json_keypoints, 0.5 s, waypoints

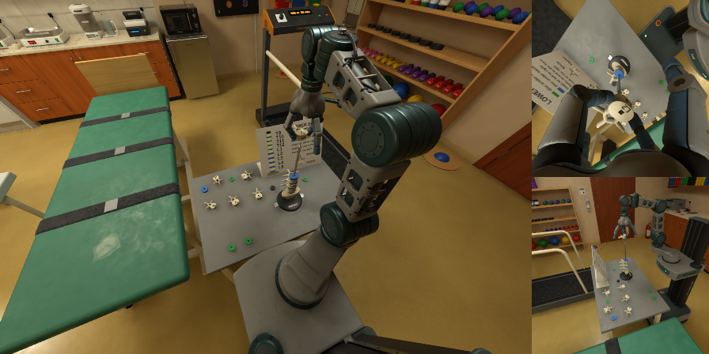R 439 -174 463, 0 1 -100, -1 100 1, 39, tips 0 -27 157, 97 0 155, 0 31 157, -97 0 156. Base. Head -22 52. Camera 10 135 858, 58 -23 -78, -37 -93 0
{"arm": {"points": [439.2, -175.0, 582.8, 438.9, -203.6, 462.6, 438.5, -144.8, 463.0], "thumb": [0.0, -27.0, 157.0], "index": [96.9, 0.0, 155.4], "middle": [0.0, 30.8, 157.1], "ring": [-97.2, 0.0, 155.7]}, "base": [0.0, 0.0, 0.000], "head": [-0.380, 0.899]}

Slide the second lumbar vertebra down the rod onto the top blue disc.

{"arm": {"points": [439.9, -181.0, 553.1, 440.1, -202.9, 433.1, 439.6, -158.7, 433.2], "thumb": [0.0, -14.5, 152.3], "index": [97.8, 0.0, 155.3], "middle": [0.0, 11.4, 149.3], "ring": [-97.3, 0.0, 155.7]}}
